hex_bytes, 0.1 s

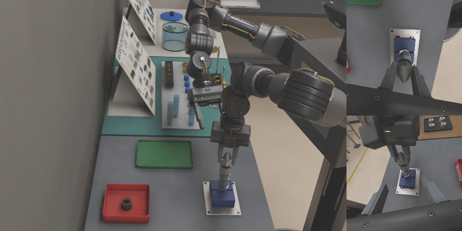R 167 825 1189, 24 58 -77, -95 0 -30, 70. L 203 875 1074, 0 100 0, 99 0 -16, 30. Camera 1900, 3 56 83, 100 -5 0

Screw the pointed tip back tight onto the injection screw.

8008008008008008005D2800800800800800ABBFFD
